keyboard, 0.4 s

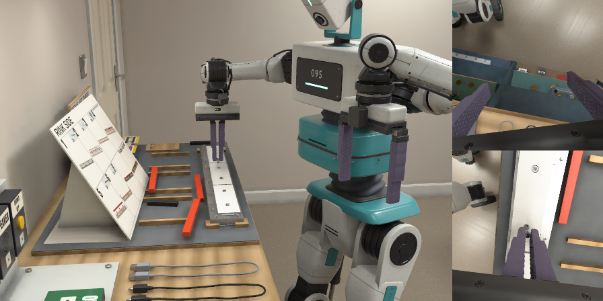R -31 459 1497, -1 100 1, -100 -1 -8, 8. L 272 351 946, 0 100 0, 44 0 -90, 128. Base. Camera 531, 0 28 96, 100 1 0

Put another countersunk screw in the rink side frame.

R> d2 f9 s4 x2
